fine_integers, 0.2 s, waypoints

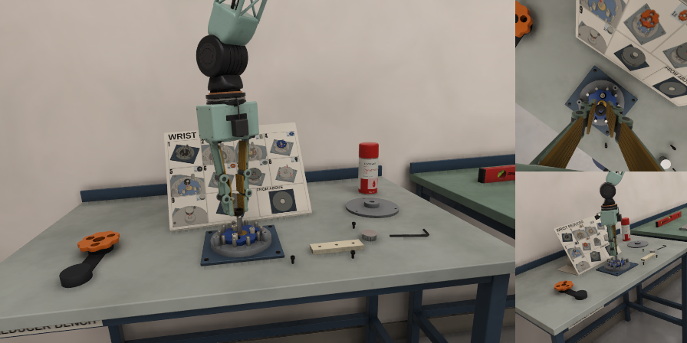R 554 -499 109, 0 0 -100, -87 -50 0, 26. Base. Camera 548 222 367, -7 -97 -25, -99 9 -6
55425,-49901,10887,27165,-15763,-27,2647,0,0,0

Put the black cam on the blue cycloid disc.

55426,-49902,10584,27166,-15765,-28,0,-52,-8,-1
